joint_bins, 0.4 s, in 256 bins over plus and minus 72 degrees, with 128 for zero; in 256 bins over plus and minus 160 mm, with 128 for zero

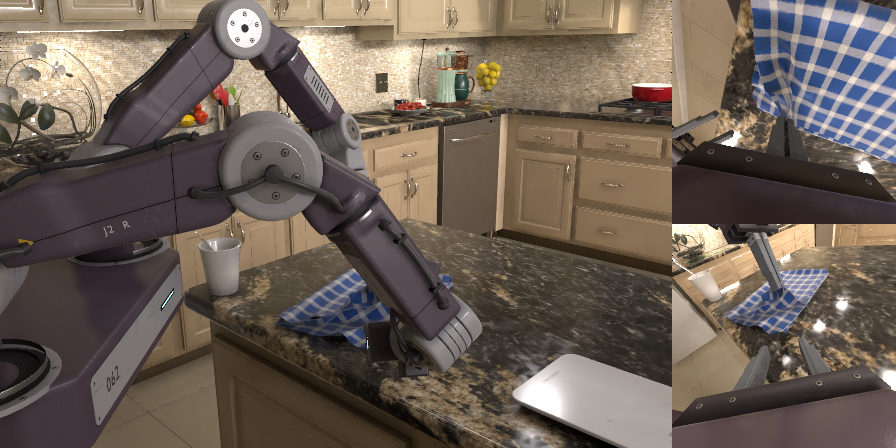R joints -13 68 78 75 63 -140, 462 138 48, -14 85 -51, 99 15 -2, 48. L joints 33 39 104 38 43 91, 445 311 75, 24 -35 -91, 47 86 -20, 3. Torso joints 739. Camera 409 -694 480, -3 96 -28, 100 2 -3

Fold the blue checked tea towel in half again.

105 102 148 111 90 166 102 137 148 93 120 165 141 0 128
